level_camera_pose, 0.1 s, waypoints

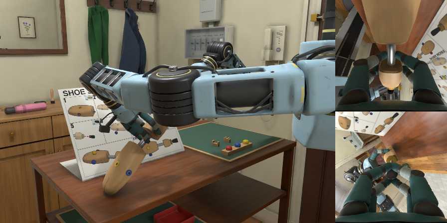R 40 144 894, -61 64 -46, 74 67 -6, 0, tips 19 -5 130, 19 6 130, -19 6 130, -19 -5 131. L -60 240 818, 56 76 33, -57 6 82, 11, tips 19 14 130, 19 -14 131, -19 -32 131, -19 31 131. Base. Camera 387, 0 21 98, 100 0 0
R510536473439564454574567494000t500500500i500500500m500500500r500500500 L485560455556576533443506582011t500500500i500500500m500500500r500500500 B500500500

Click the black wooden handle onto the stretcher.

R509538473438564455574567494000t500507497i500486493m500487494r500515493 L485560454555577533443506582000t499483492i499527485m499532489r499467487
